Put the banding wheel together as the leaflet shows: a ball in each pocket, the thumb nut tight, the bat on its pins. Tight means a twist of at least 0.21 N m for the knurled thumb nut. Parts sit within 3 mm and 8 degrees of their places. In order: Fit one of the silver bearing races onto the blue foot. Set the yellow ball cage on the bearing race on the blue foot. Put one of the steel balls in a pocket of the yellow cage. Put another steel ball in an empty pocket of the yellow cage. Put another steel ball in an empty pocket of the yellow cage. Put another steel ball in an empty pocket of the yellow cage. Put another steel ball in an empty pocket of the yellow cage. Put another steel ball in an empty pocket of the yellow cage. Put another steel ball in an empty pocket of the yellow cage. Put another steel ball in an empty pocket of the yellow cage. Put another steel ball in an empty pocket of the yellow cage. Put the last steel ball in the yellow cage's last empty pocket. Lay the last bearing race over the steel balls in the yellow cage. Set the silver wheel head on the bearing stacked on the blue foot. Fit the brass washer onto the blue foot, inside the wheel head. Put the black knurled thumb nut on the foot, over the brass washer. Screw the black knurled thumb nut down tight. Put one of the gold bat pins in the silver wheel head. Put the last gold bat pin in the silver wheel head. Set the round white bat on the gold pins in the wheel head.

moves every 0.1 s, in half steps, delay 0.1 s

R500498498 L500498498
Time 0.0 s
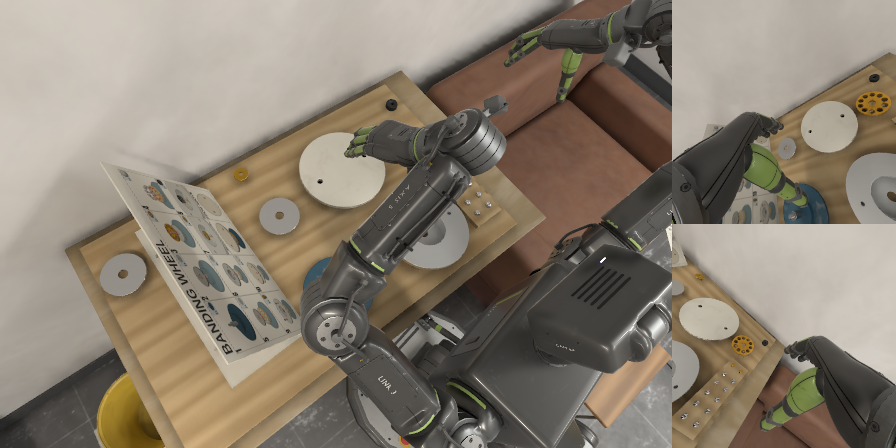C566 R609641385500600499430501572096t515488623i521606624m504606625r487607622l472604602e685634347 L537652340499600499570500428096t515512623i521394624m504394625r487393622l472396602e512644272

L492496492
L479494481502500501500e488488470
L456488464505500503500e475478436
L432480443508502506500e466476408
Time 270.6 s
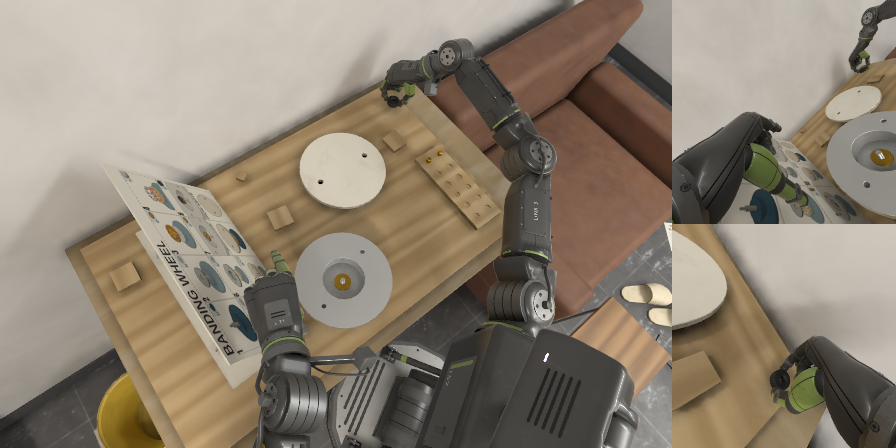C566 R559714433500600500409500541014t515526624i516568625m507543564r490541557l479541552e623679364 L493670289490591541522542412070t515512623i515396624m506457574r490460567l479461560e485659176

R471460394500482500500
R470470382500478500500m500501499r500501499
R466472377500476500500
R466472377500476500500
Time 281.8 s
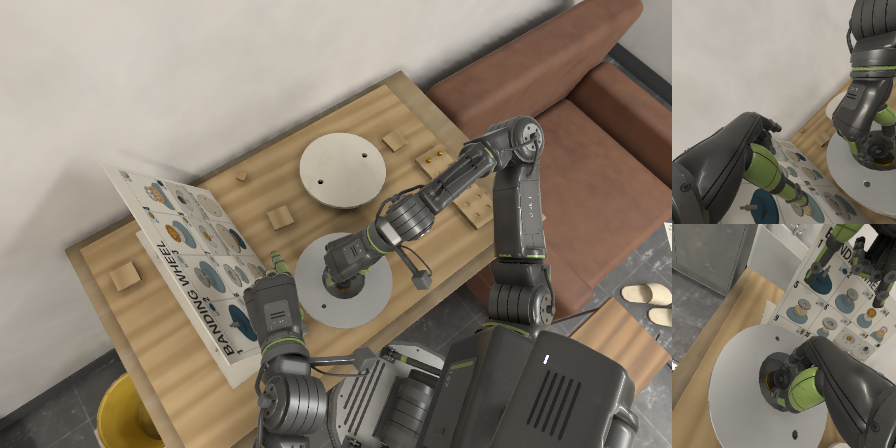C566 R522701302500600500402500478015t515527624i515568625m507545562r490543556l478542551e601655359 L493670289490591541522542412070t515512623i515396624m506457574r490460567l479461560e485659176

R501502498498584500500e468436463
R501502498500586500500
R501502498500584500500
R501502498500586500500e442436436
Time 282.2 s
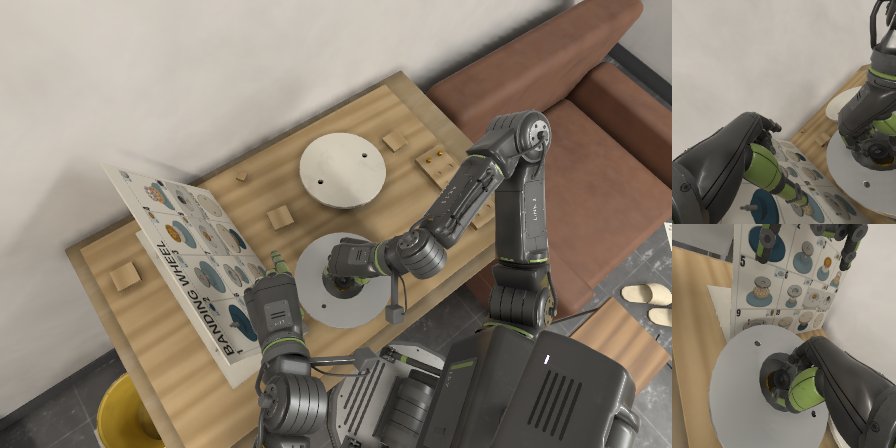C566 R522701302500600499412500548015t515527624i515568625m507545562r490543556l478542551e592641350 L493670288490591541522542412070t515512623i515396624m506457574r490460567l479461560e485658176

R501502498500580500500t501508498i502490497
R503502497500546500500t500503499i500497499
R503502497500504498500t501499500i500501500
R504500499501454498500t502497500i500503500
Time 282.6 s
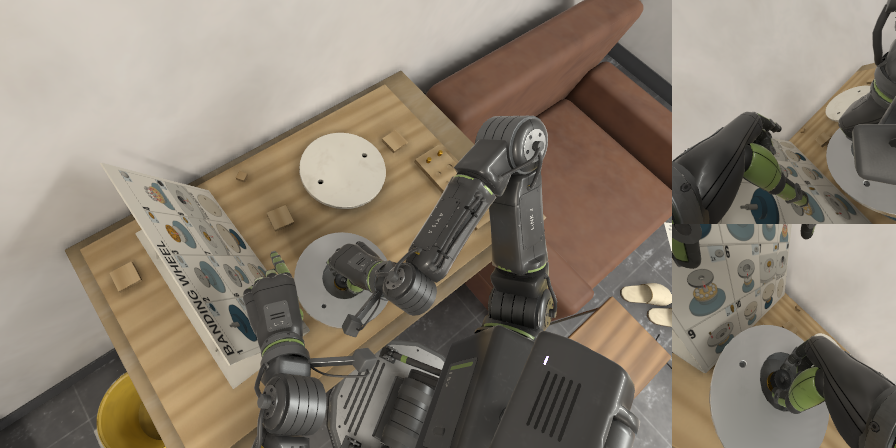C566 R522701302499600500435500576016t513526624i515569625m507545562r490543556l478542551e586635342 L492670288490591541522542412070t515512623i515396624m506457574r490460567l479461560e485659176

R504500499501414498500t501496500i500504500e558556566
R504500501500400500500
R502498501500400500500t500497500i500501500m500499502r500499501l500499501
R502498501500404500500m500499506r500500503l500498504e549572545
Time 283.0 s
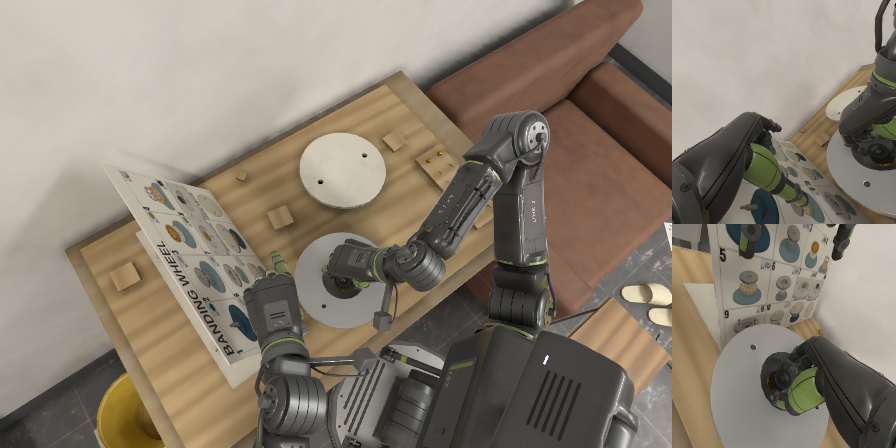C566 R522701302501600500403501524022t515522624i515573625m507545562r490543556l478542551e598649355 L493670289490591541522542412070t515512623i515396624m506457574r490460567l479461560e485659176

R500496500500406502500r500498506l500499503
R500496498500408502500m500500506r500499503l501498503e506570530
R500498498500410500500m500500506r500499505l501499504e478582528
R500500500500406498500r500498503l501499504e456582520
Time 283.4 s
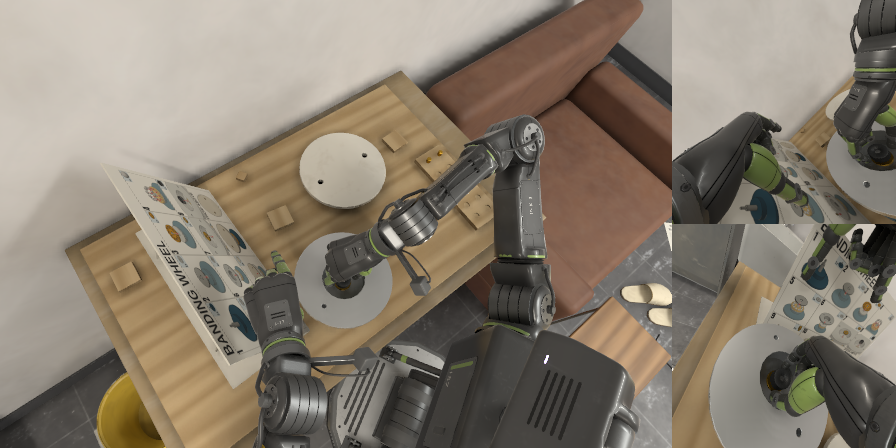C566 R522701302500600501411500454022t515521624i515572625m507544570r490541561l479539555e599665362 L493670288490591541522542412070t515512623i515396624m506457574r490460567l479461560e485659176

R500500502500400500500r500499503l500501503
R502498500500394500500t500504500i500496500m500500502r500500502l500500502
R501498496500392500500r500500502l500500501
R501498496500402500500t500504500i500496500
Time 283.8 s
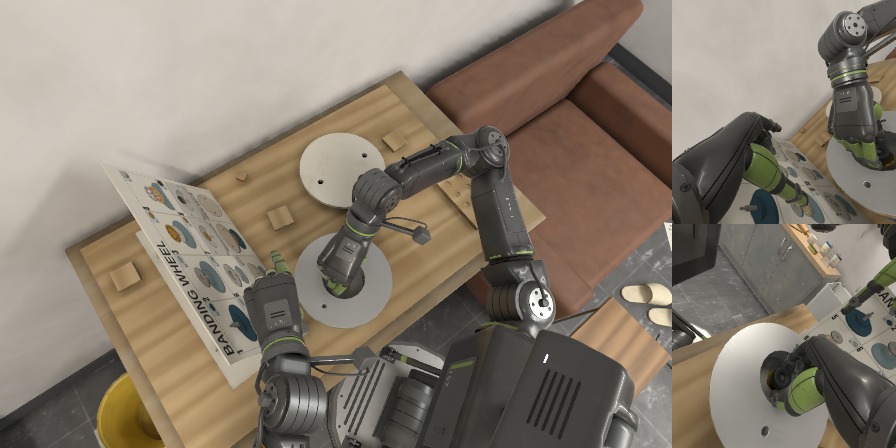C566 R522701302500600500468500405019t515523624i515571625m507544574r490540565l479539559e585674362 L493670289490591541522542412070t515512623i515396624m506457574r490460567l479461560e485659176

R501498498500446500500t500503500i500501500
R501498498500496500500t500499500i500499500
R502498500502550500500t500505499i501494499m500500499r500500499l500500499
R502498500502590500500t501510498i502489498m500500497r500500497l500500497e573484518
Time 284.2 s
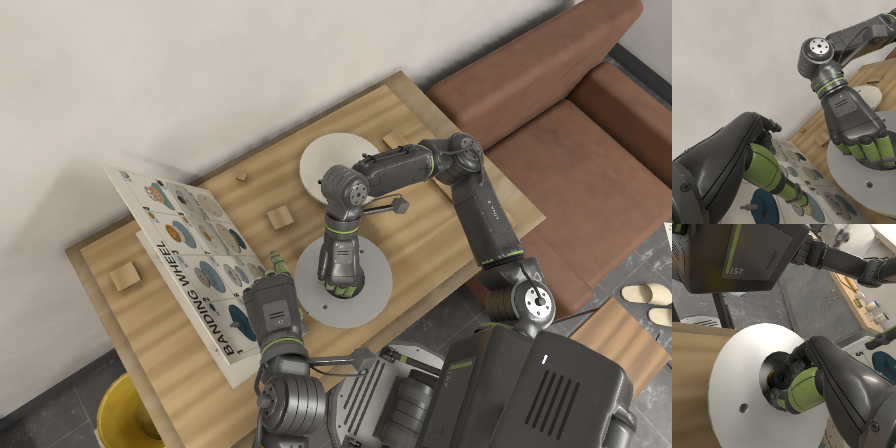C566 R522701302500600500494500400018t515524624i515570625m507544574r490540566l479539560e583675361 L492670288490591541522542412070t515512623i515396624m506457574r490460567l479461560e485658176

R502498500500604502500t501512497i501488497l501500497
R502498500499604502500i501487497m500500497r500500497
R500498500499602502500t502510498m500500497r500500497l501501497e554466501
R500496500499596502500m500500497r500500497
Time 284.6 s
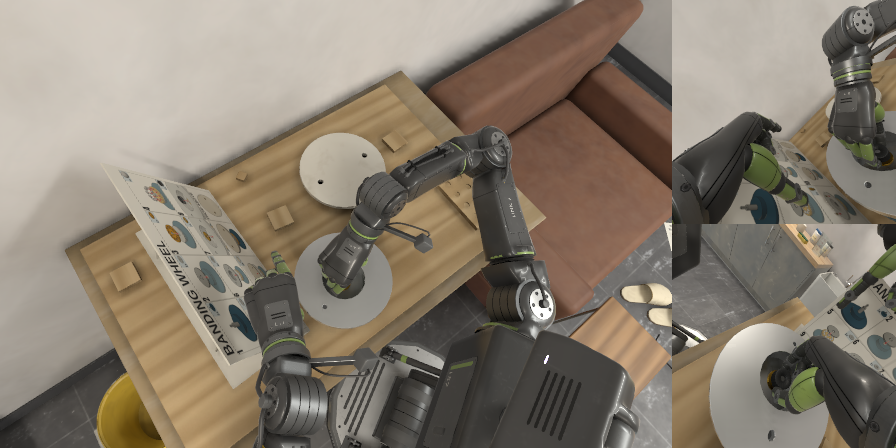C566 R522701302501600500427501432014t514527623i515568625m507544571r490540562l479539556e597669363 L493670288490591541522542412070t515512623i515396624m506457574r490460567l479461560e485659176

R502496500500596502500m500500497r500500497l500500498
R502498500500594500500m500500497r500500497l500500498e487450483
R500498498498596500500
R501496498500598502500m500500497r500501498l500501498
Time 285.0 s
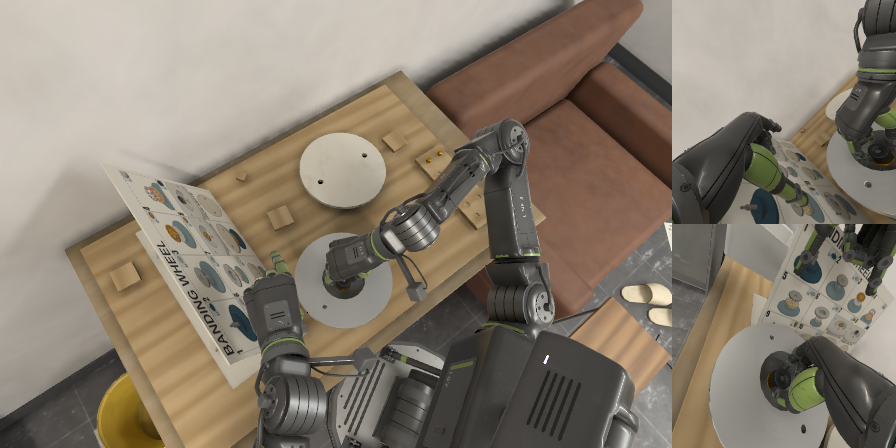C566 R522701302501600500400501498014t515527624i515568625m507544567r491540559l479540553e595659360 L493670288490591541522542412070t515512623i515396624m506457574r490460567l479461560e485659176

R501498498500602500500e431426450
R501498498500606500500e429414432
R501498498500590502500t501506499i501492499
R501498498500546502500t500501500i500499500m500500501
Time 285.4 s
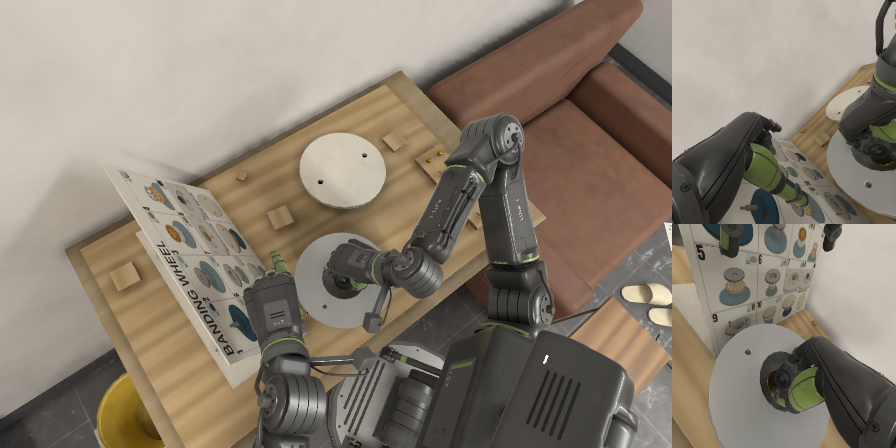C566 R522701302500600500427500568014t515527624i515568625m507544564r491541557l479540552e581643347 L492670288490591541522542412070t515512623i515396624m506457574r490460567l479461560e485659176

R502498500500492500500t500498500i500502500l500500501
R504498501500438498500t501496500i500504500e546534542
R504498501500406500500
R502498501500396500500
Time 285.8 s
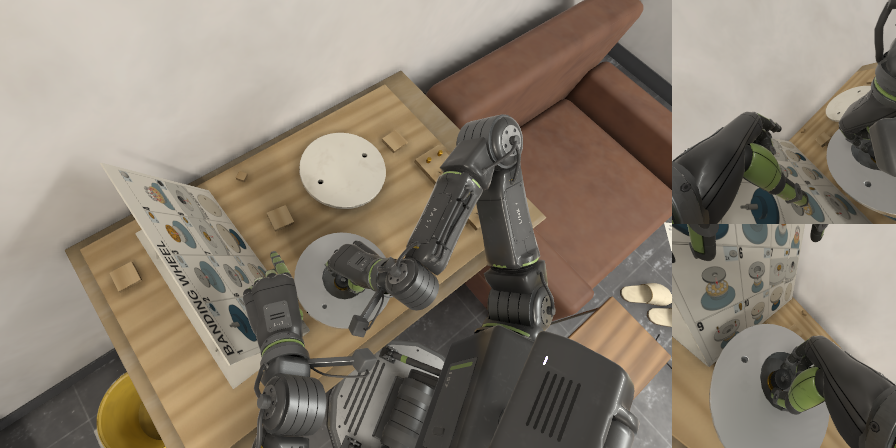C566 R522701302501600500415501553019t515524624i515572626m507544565r491541557l478540553e588650354 L493670288490591541522542412070t515512623i515396624m506457574r490460567l479461560e485658176

R502498500500396500500t500498500m500500504r500499503l500500502
R500498500500402502500m500500506r500499506l500500503e554562534
R500498500500404502500m499500506l500499503
R500498498500406502500m499500505l500500503e509556518
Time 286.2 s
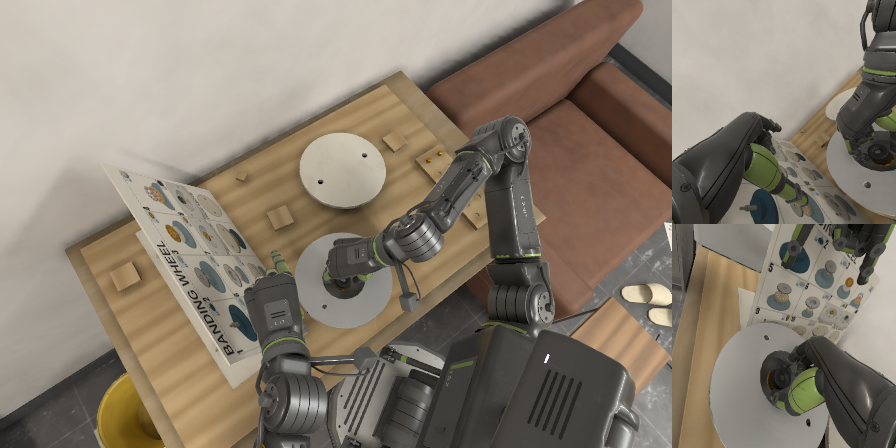C566 R522701302501600501402501480022t515522624i515573626m507544570r491539562l478540555e599663362 L493670289490591541522542412070t515512623i515396624m506457574r490460567l479461560e485659176

R500498498498406500500r500500502l500500502e481564515
R500498500500402500500m500500502l500500502
R500500500500398500500i499498499r499501503l501499503
R501498498500392500500t500504500i499494499
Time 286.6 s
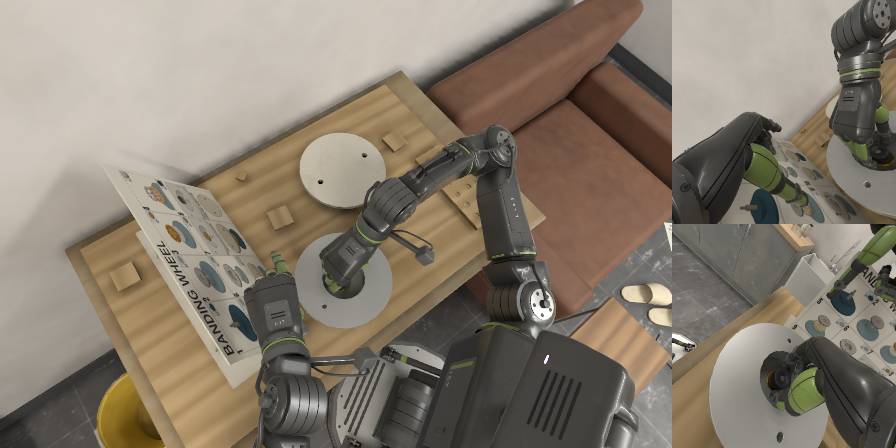C566 R522701302500600500441501419022t515521624i515573626m506543574r491539564l478540558e591674363 L493670289490591541522542412070t515512623i515396624m506457574r490460567l479461560e485659176

R501498498500392500500
R501498498500422500500t500504500i500496500
R501500498t500503500i501501500
R502498500502526500500t500502500i501498500r500500499
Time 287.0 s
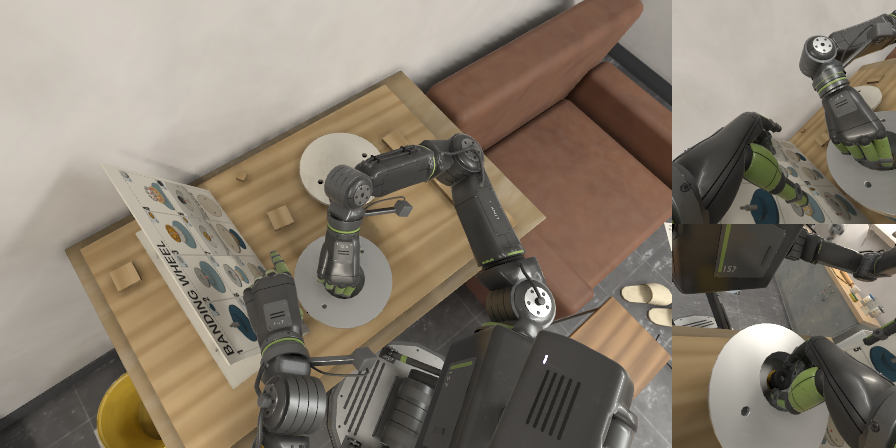C566 R522701302500600499502499400017t515525624i515569625m506544574r490540566l479539560e579677360 L492670288490591541522542412070t515512623i515396624m506457574r490460567l479461560e485658176

R502498500500576500500t500506499i501493499m500500498r500500498l500500498e560490517
R502498500500600502500t501511497i501487497m500500497r500500497l500500497
R502498500500604502500t502511497m500500497r500500497
R500498500499600502500t502511498i501486497m500500497r500500497l501500497e557472504
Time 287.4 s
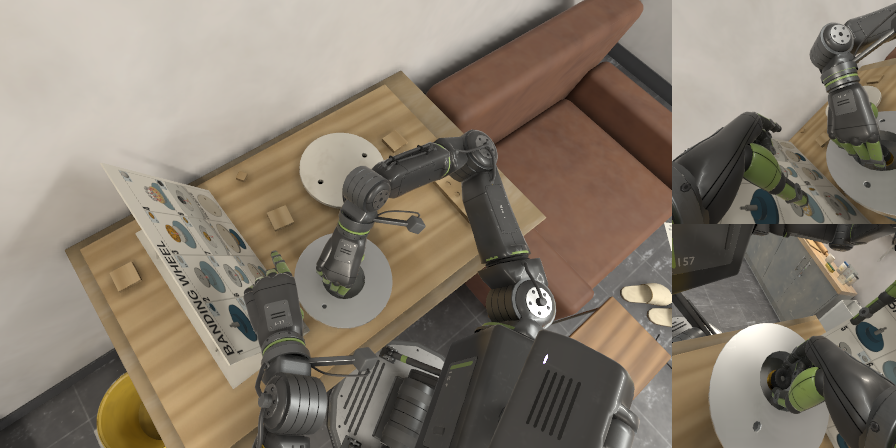C566 R522701302501600501448501414014t514527624i515569625m506544572r490540564l479539558e593674364 L493670288490591541522542412070t515512623i515396624m506457574r490460567l479461560e485658176

R500496500499598502500m500500497r500500497
R502496500499596502500m500500497r500500497l501501498
R502498500499594502500t502511497m500500497r500500497l500500498
R500498498500594500500m500500497l500500498
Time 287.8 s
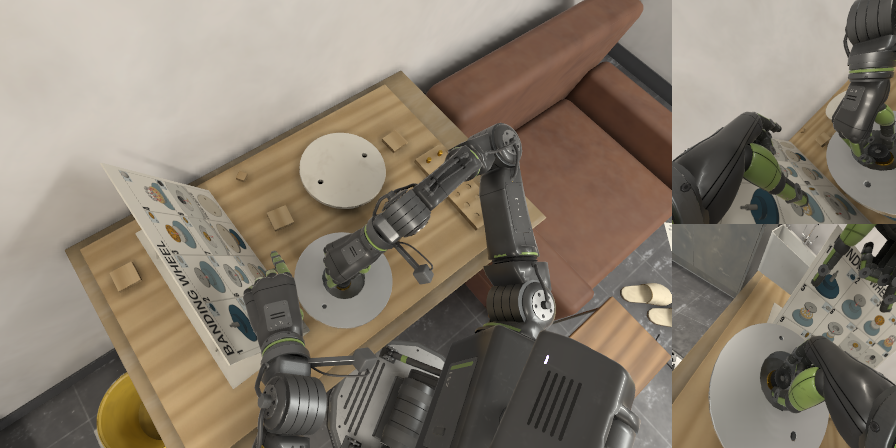C566 R522701302500600500404500471014t515527624i515568626m506544568r490540561l479540555e597667363 L493670288490591541522542412070t515512623i515396624m506457574r490460567l479461560e485659176

R501498498500598500500m500500497r500501497l500500498e451436471
R501498498498602500500
R501498498498604500500t500511497m500501498r500501498l500501498
R501498498500604500500e420434438
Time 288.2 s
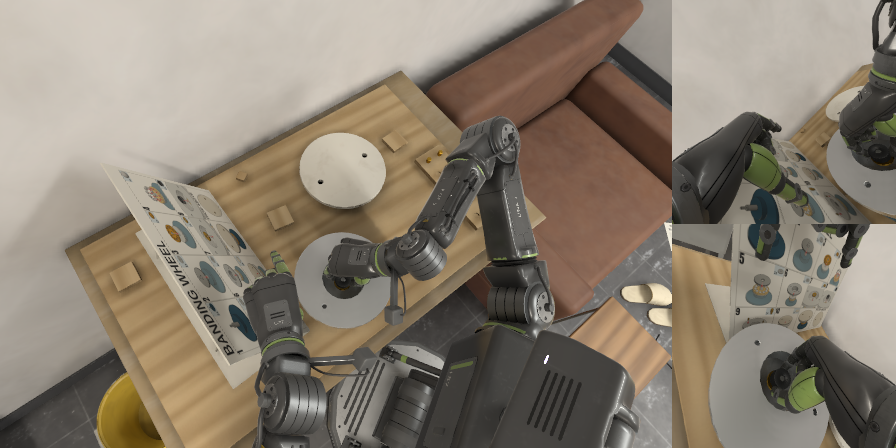C566 R522701302500600499416501554014t515527624i515568625m506544564r490541557l479540552e584653354 L493670288490591541522542412070t515512623i515396624m506457574r490460567l479461560e485658176

R501496498502570500500
R501496498502528500500m500501499r500501499l500501499
hold
hold
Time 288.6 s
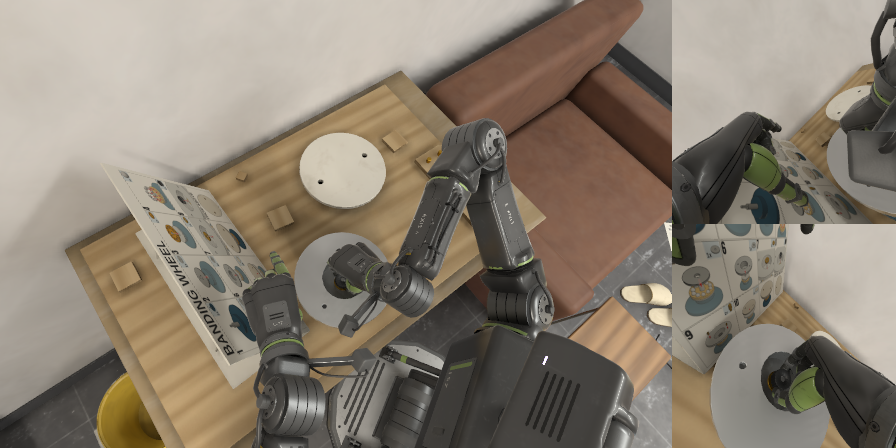C566 R522701302500600500437500577015t514527624i515568625m506545563r490542556l478541551e576647348 L492670288490591541522542412070t515512623i515396624m506457574r490460567l479461560e485659176

R504498499t502511497r499502499
hold
hold
hold
R504498499498498500500t502510498i502489497
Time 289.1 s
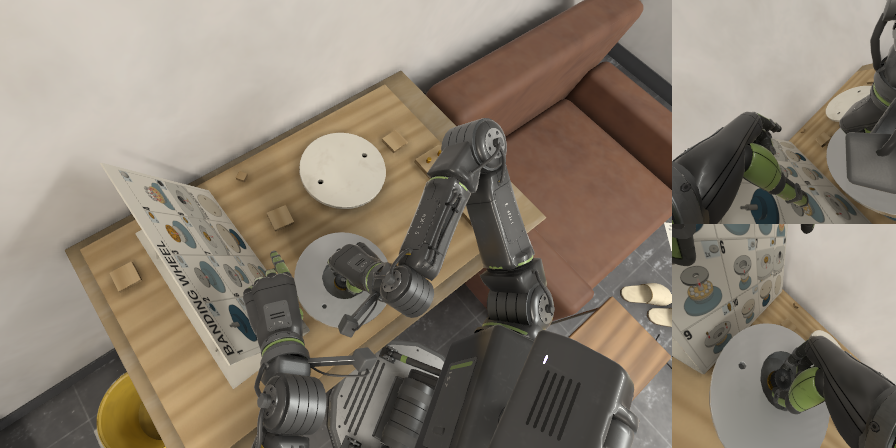C566 R522701302500600500437500577015t514527624i515568625m506546563r489543555l478542551e576647348 L492670288490591541522542412070t515512623i515396624m506457574r490460567l479461560e485658176

R504498499498488500500t501504499i501495499
R502498500500450500500t500499500i500501500
R502498500502412500500t499497500i500502500
R502498501500398500500t499496500i500504500e580564556
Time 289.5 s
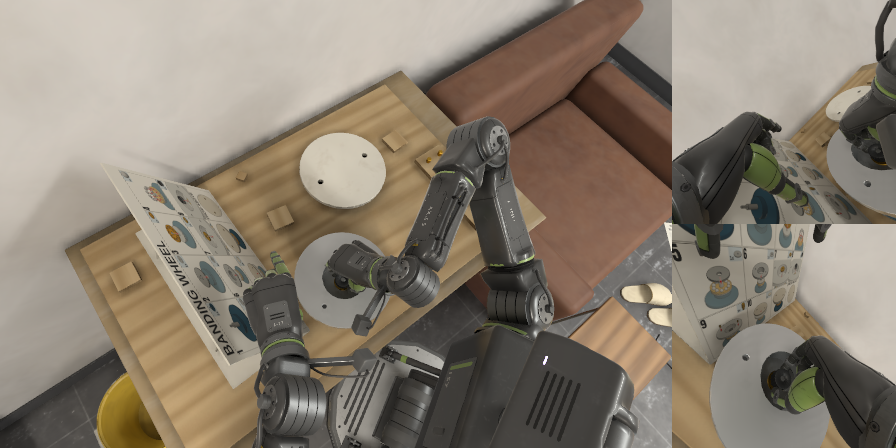C566 R522701302501600500413501550018t515525624i515570626m506546563r489543555l478542551e584654355 L493670288490591541522542412070t515512623i515396624m506457574r490460567l479461560e485659176

R502498501500398500500
R502498500500400502500m500499502r500499501l500499501
R500498500500404502500t500499500m500499505r501497503
R500498500500406500500t500499501m500500506r500499505l500499504
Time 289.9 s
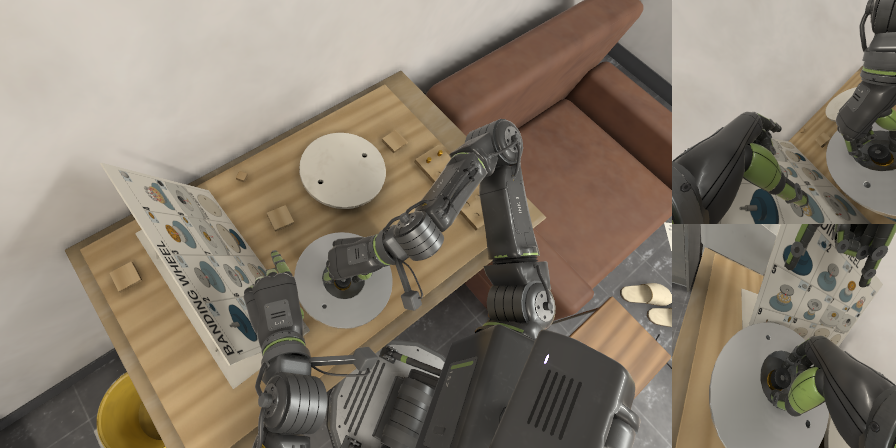C566 R522701302501600501403501476022t514522624i515573626m506545565r490542557l478541551e597667363 L493670289490591541522542412070t515512623i515396624m506457574r490460567l479461560e485659176

R500498498500406500500t501499501m500500506r500499504e492550510
R500498498500404500500t501499500m500500505r500499507l501499506e464556505
R500500500500398500500m500499504r500499505
R500500498500394500500t500506500i500494500m500499504r500500504l501499504
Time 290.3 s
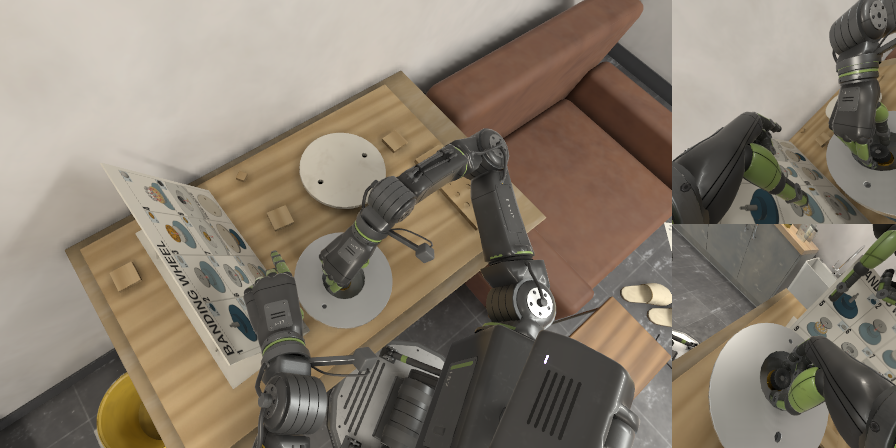C566 R522701302500600500444500417023t515521624i515574626m506544572r490540564l478539557e591678364 L493670289490591541522542412070t515512623i515396624m506457574r490460567l479461560e485659176

R501500498500392500500t500505500r500500502
R501498498500410500500t500504500i500494500m500500501
R501498498500454500500i501497499
R501498498502508500500t500506499i501492498m500500498r500500499l500500499
